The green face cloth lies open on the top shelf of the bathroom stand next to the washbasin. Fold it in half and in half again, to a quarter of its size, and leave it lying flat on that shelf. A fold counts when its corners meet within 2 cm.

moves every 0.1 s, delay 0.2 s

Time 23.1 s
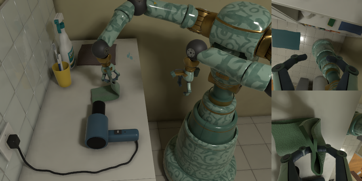C543 R476663441523597506594477526002t500491583i500504585e504598484 L544644406486599497478499598032t500522585i500479585e599601368

hold
hold
R491502497500500500500
R482506495t500512492
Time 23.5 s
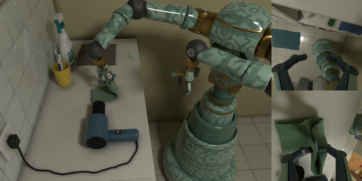C543 R474663440524597507593475526002t500491583i500504585e504599481 L544644406486599497478500598032t500522585i500479585e599601368

R481511494499500501500e501512470
R484513495498500505500e503505473
R488513496498500508500e503502479
R492514498498500508500e503502486
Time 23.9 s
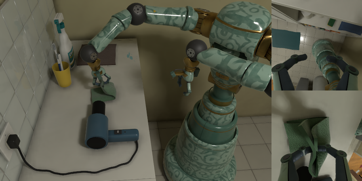C543 R467666438524597507593475526002t500491583i500504585e503602473 L544644406486599497478499598032t500522585i500479585e599601368

R496515500498500508500
R499514500498500508500
R501508501498500505500
R502503501
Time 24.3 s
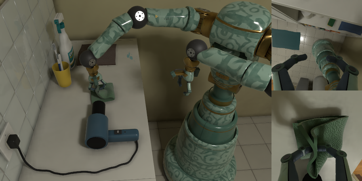C543 R462673437513599504595486527002t500491584i500504585e504602468 L544644406486599497478499598032t500522585i500479585e599601368

hold
hold
hold
R501499500500500501500t500510494i500485489
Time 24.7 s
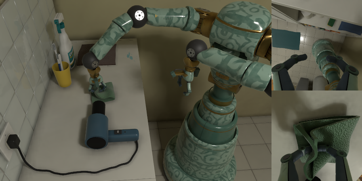C543 R462675437509600502596491527002t500491584i500504585e504602469 L544644406486599497478499598032t500522585i500479585e599601368

R499499499500500502500t500497502i500500501
R498500499500500503500t500480506i500523506
R498500499t500475505i500531506
R499499500500500502500t500477503i500534503
R499499500499500502500t500489500i500529499
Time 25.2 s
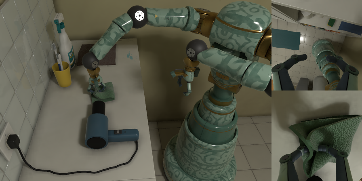C543 R461675436506600502596494527012t500484588i500507587e504602468 L544644406486599497478499598032t500522585i500479585e599601368

R499500500499500503500t500497500i500523497
R498500499t500501500i500516497
R498499499500500502500e501503492
R499499500500500503500e501500494
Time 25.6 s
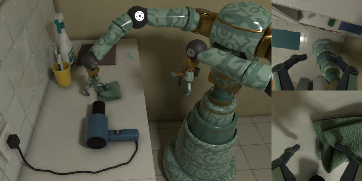C543 R459675436503600501596497527063t500463590i500537590e504602468 L544644406486599497478499598032t500522585i500479585e599601368

R499497500499500503500i500508497
R498494499499500503500i500506498
R497488499499500503500i500504498
R498482499500500503500i500503498e500496507
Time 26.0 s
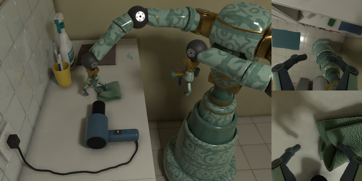C543 R458675436500600500596500527066t500465591i500542591e505602467 L544644406486599497478499598032t500522585i500479585e599602368

R501477500500500503500i500501498e500492511
R505474502i500496500e501488512
R510470503499500502500i500496500e502483516
R514468503i500496500
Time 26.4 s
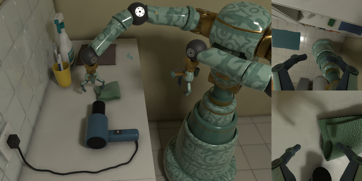C543 R456668435496600500596504527065t500465591i500540591e505599471 L544644406486599497478499598032t500522585i500479585e599601368

R518469504499500502500
R521472505500500502500
R521475506500500502500
R519480506
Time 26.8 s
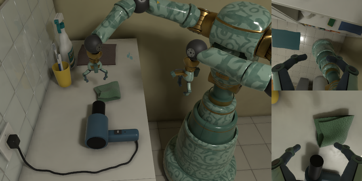C543 R461655436494600498596507527061t500464591i500536591e506589479 L544644406486599497478499598032t500522585i500479585e599601368

R513488503
hold
hold
hold
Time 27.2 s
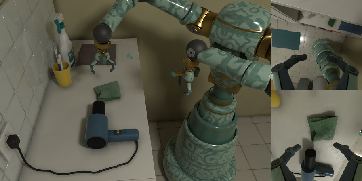C543 R468647438492600498596508527060t500464591i500536591e510583486 L544644406486599497478499598032t500522585i500479585e599601368

hold
hold
hold
hold
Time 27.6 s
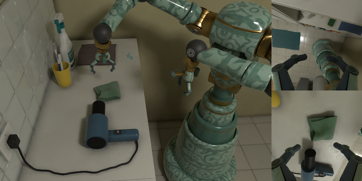C543 R468647438492600498596508527060t500464591i500536591e510583486 L544644406486599497478499598032t500522585i500479585e599601368

hold
hold
hold
hold
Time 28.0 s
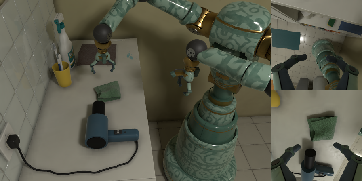C543 R468647438492600498596508527060t500464591i500536591e510583486 L544644406486599497478499598032t500522585i500479585e599601368

done
